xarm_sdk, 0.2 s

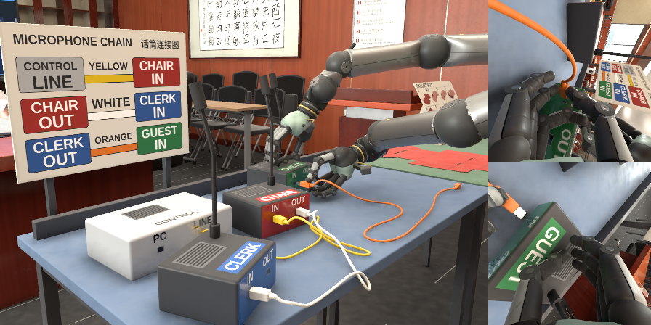R 804 8 874, 46 34 -82, 68 45 57, 1, tips 0 -9 143, 23 10 147, 0 10 147, -23 10 147. L 701 40 835, 64 70 -31, 21 23 95, 7, tips 0 2 143, 23 -31 149, 0 -23 149, -23 19 112. Base. Camera 496 1141 1135, 33 -92 -22, -94 -33 0
right.set_servo_cartesian([804.0, 8.0, 873.9, 145.0, -1.4, 124.6])
right.set_gripper_position(6)
right.move_thumb(0.0, -8.7, 143.1)
right.move_index(23.0, 9.9, 146.8)
right.move_middle(0.0, 10.0, 146.8)
right.move_ring(-23.0, 9.9, 146.8)
left.set_servo_cartesian([700.6, 40.4, 835.5, 108.0, -0.1, 137.7])
left.set_gripper_position(47)
left.move_thumb(0.0, 2.1, 142.5)
left.move_index(23.0, -31.3, 149.1)
left.move_middle(0.0, -22.6, 149.2)
left.move_ring(-23.0, 19.3, 112.2)
base.move(0.0, 0.0, 0.0)

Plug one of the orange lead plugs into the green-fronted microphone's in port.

right.set_servo_cartesian([804.4, 9.3, 865.1, 145.1, -1.5, 124.8])
right.set_gripper_position(32)
right.move_thumb(0.0, -11.8, 144.8)
right.move_index(23.0, 10.2, 146.9)
right.move_middle(0.0, 10.2, 146.9)
right.move_ring(-23.0, 10.2, 146.9)
left.set_servo_cartesian([704.2, 40.6, 834.1, 109.6, -0.1, 137.2])
left.set_gripper_position(0)
left.move_thumb(0.0, -5.8, 138.1)
left.move_index(23.0, -31.0, 149.1)
left.move_middle(0.0, -9.4, 145.6)
left.move_ring(-23.0, 19.0, 111.9)
base.move(-0.1, -0.1, 0.0)
